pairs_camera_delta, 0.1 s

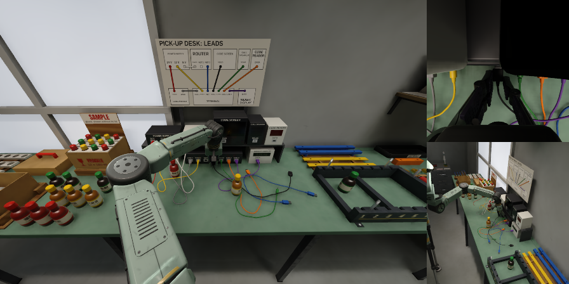R 1 114 805, 0 68 73, 100 -1 1, 20. Base. Head 0 33. Camera 579, 0 -84 -54

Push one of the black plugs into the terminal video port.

position x=+0 y=-5 z=+9 rotation rx=+0.4 ry=-0.1 rz=+0.0 grip=-20 | base forward=+0 left=+0 turn_left=+0.0
